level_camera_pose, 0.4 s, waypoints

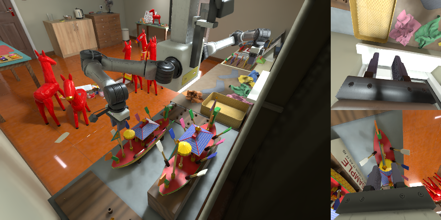R -191 500 517, -10 99 4, -79 -10 61, 28. L 616 382 1070, 0 100 1, 58 0 81, 34. Base. Camera 1552, 3 62 79, 100 -4 0
R452625379490599504421490561028 L654596517500600501558500581034 B500500500

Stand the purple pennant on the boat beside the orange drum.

R454620368490599502412490547028
